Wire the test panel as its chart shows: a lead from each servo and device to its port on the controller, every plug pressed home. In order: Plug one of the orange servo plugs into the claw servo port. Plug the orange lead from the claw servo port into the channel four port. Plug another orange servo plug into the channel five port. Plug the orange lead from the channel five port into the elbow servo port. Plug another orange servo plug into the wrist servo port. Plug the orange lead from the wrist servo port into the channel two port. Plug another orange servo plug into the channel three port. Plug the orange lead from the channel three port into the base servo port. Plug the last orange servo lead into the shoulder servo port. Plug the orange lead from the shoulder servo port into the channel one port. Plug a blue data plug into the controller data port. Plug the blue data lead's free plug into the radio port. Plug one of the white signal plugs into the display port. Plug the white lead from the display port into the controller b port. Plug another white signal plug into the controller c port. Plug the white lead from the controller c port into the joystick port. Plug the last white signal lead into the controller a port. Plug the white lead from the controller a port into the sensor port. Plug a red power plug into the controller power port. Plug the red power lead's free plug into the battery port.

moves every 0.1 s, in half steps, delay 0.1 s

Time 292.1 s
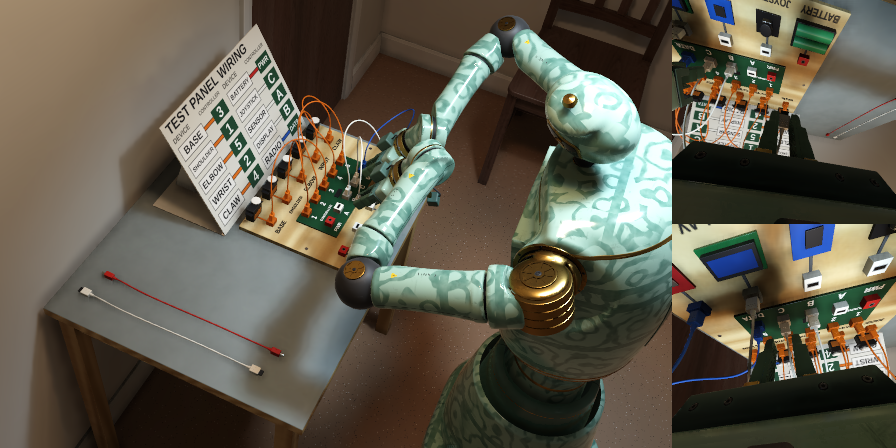C550 R551837583448582524458499409023e622766620 L542819537448582523460500408015e538789462

R528394500492500480500e530420508 L502500500
R528392504492500480500 L504502504
R528396518492500484500 L512506516
R530404532494500488500 L522514530
R529420544498502492500 L531532544
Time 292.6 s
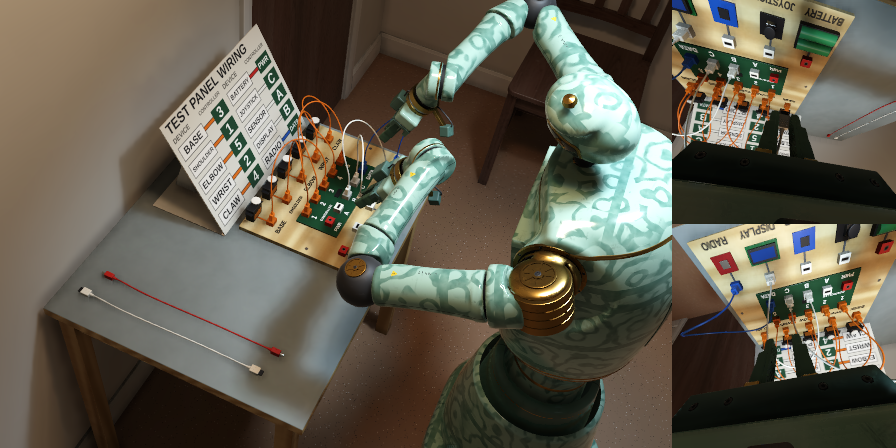C550 R558810585460590518458499409023e632747622 L544820539448582523460500408015e539790463

R525438546 L531550548
R517462536 L515570540
R510480520500500498500 L500584526502502500500
R504490508 L494586512
R500496502 L494576506
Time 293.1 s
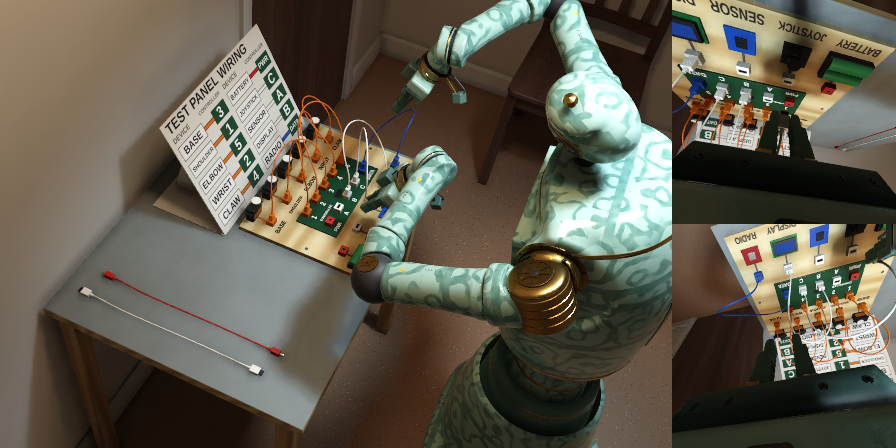C550 R563799594463591517458500409023e643743625 L548837549448582522460499408015e546798471

L496554502
L498532500
L500514498
hold
hold
